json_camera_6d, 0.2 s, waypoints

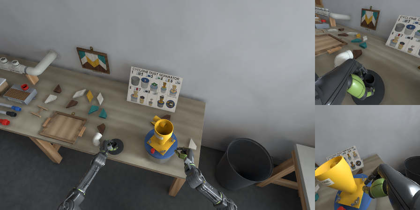R 118 266 1131, -66 -15 74, 67 -55 49, 0, tips 15 38 125, 16 55 125, 6 43 74, -10 40 66, -21 39 60. L -305 281 1359, 51 11 85, 60 67 -45, 20, tips 15 -21 124, 15 -70 125, 6 -43 74, -10 -40 66, -21 -39 60. Base. Camera 1314, 7 -60 -80
{"right": {"position": [0.118, 0.266, 1.131], "rotation": [-0.337, -0.819, -0.465, 0.674, -0.554, 0.488], "gripper": 0.000, "thumb": [0.015, 0.038, 0.125], "index": [0.016, 0.055, 0.125], "middle": [0.006, 0.043, 0.074], "ring": [-0.010, 0.040, 0.066], "little": [-0.021, 0.039, 0.060]}, "left": {"position": [-0.305, 0.281, 1.359], "rotation": [0.618, -0.738, -0.271, 0.599, 0.665, -0.446], "gripper": 0.020, "thumb": [0.015, -0.021, 0.124], "index": [0.015, -0.070, 0.125], "middle": [0.006, -0.043, 0.074], "ring": [-0.010, -0.040, 0.066], "little": [-0.021, -0.039, 0.060]}, "base": [0.000, 0.000, 0.000]}

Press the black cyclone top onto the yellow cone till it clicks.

{"right": {"position": [0.064, 0.278, 1.142], "rotation": [-0.292, -0.866, -0.405, 0.781, -0.461, 0.422], "gripper": 0.000, "thumb": [0.015, 0.038, 0.125], "index": [0.016, 0.055, 0.126], "middle": [0.006, 0.043, 0.075], "ring": [-0.010, 0.040, 0.066], "little": [-0.022, 0.039, 0.060]}, "left": {"position": [-0.305, 0.281, 1.359], "rotation": [0.619, -0.737, -0.272, 0.598, 0.666, -0.446], "gripper": 0.004, "thumb": [0.015, -0.026, 0.124], "index": [0.015, -0.065, 0.125], "middle": [0.006, -0.044, 0.074], "ring": [-0.010, -0.040, 0.065], "little": [-0.022, -0.039, 0.060]}, "base": [0.000, 0.000, 0.000]}
